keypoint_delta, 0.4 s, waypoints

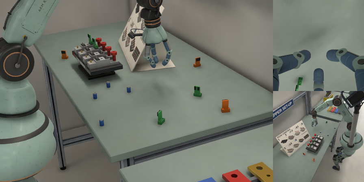R 46 621 1546, 9 100 4, 71 -9 69, 31, tips 0 -23 146, 20 12 147, -20 12 147. Base. Camera 724, -3 43 90, 100 6 0

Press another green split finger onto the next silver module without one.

R629530401492497484474505499t500500500i500499500m500500500 B500500500
